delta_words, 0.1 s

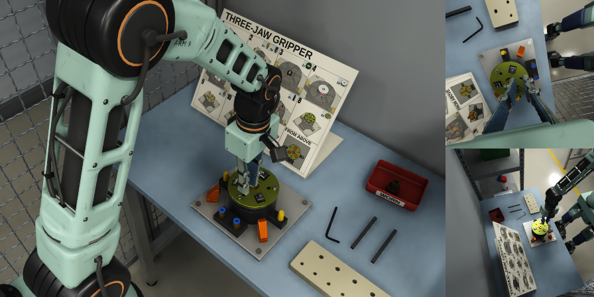R 60 728 564, 0 100 0, -67 0 -74, 18. Base. Camera 867, 0 74 67, 100 -1 0

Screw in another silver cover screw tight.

R right 6 down 1 away 1 ccw 24 tipleft 1 B500500500
